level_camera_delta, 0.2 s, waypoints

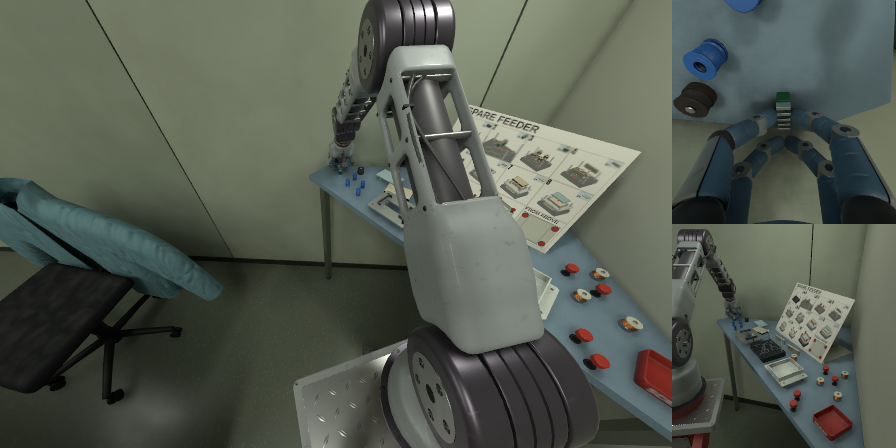R 13 499 812, -7 89 45, -99 0 -15, 13, tips 18 -14 146, 18 15 146, -18 7 147, -18 -7 147. Base. Camera 527, 0 73 69, 100 0 0

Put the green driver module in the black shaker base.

R500500500500500500487t500521490i500472485m500474483r500526483 B500500500
